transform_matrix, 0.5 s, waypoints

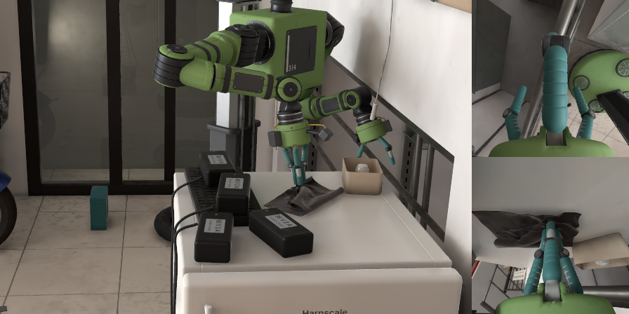R 360 -321 883, 24 0 -97, -58 80 -14, 6. L 316 213 777, 48 0 -88, 0 -100 0, 102. Camera 1345 -1821 1513, -59 75 -31, 78 63 3
right matrix: -0.778 -0.581 0.238 0.360 -0.598 0.801 0.001 -0.321 -0.191 -0.141 -0.971 0.883; gripper: 0.006
left matrix: 0.878 0.000 0.479 0.316 0.000 -1.000 0.000 0.213 0.479 0.000 -0.878 0.777; gripper: 0.102

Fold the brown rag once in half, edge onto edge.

right matrix: -0.778 -0.581 0.237 0.360 -0.598 0.801 0.002 -0.322 -0.192 -0.140 -0.971 0.882; gripper: 0.021
